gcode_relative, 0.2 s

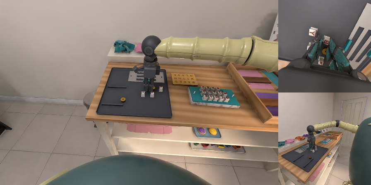R 600 165 879, -1 0 -100, 96 29 -1, 23. Camera 124 30 1353, 63 26 -73, 37 -93 0

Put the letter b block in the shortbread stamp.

G91 G1 X0.5 Y-0.4 Z-0.1 A0.2 B-0.4 C0.0 S10.3
